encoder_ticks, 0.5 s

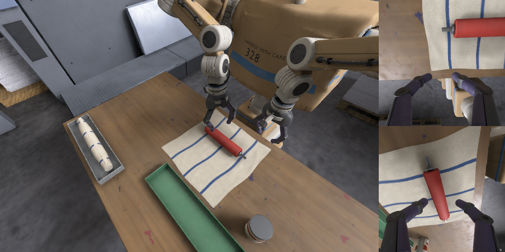R joints 116 1 -110 103 -53 15 32, 335 3 80, 2 22 -98, -97 26 4, 56, tips 0 -37 146, 0 36 147. L joints 121 16 -109 137 -63 12 -61, 253 151 78, 0 0 -100, 0 -100 0, 40, tips 0 29 146, 0 -28 147. Torso joints 480. Base. Camera 684 265 596, -38 -51 -77, -75 66 -6
3365,2054,798,3225,1445,2214,2408,56,0,-37,146,0,36,147,3424,2228,809,3604,1335,2187,1355,40,0,29,146,0,-28,147,480,0,0,2048

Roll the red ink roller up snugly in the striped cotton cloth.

3370,2078,840,3295,1384,2215,2634,56,0,-37,146,0,37,147,3407,2222,799,3600,1335,2165,1353,40,0,29,146,0,-28,147,480,0,0,2048
